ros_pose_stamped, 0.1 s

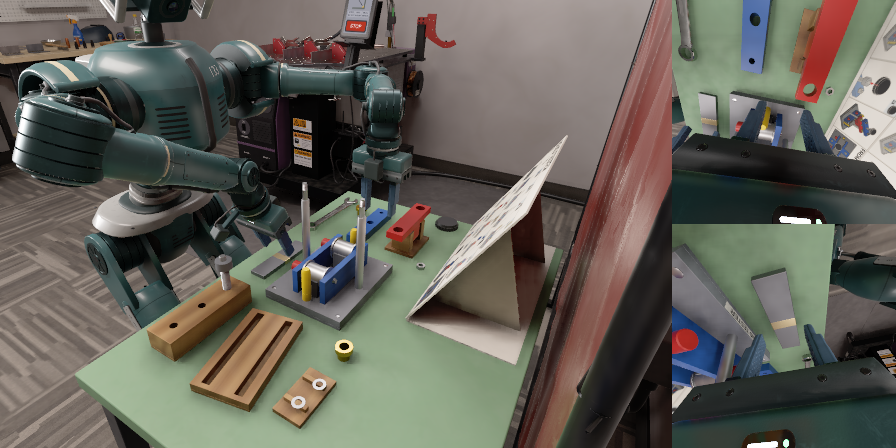R 315 2 47, 1 42 -91, -100 3 0, 55. L 482 142 126, 0 0 -100, 100 -1 0, 48. Base. Camera 827 -572 522, -47 74 -49, 84 54 1
right_pose: {position: {x: 0.3153, y: 0.0022, z: 0.0466}, orientation: {x: -0.679, y: 0.701, z: 0.152, w: 0.156}}
right_gripper: {position: 0.0547}
left_pose: {position: {x: 0.4819, y: 0.1416, z: 0.1265}, orientation: {x: 0.709, y: 0.705, z: 0.001, w: 0.001}}
left_gripper: {position: 0.0483}
base: {forward: 0.0000, left: 0.0000, turn_left: 0.000}

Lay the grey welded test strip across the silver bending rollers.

right_pose: {position: {x: 0.3147, y: 0.0065, z: 0.0365}, orientation: {x: -0.679, y: 0.701, z: 0.152, w: 0.156}}
left_pose: {position: {x: 0.4964, y: 0.1707, z: 0.1266}, orientation: {x: 0.708, y: 0.707, z: 0.001, w: 0.001}}
left_gripper: {position: 0.0518}
base: {forward: 0.0001, left: 0.0001, turn_left: 0.000}
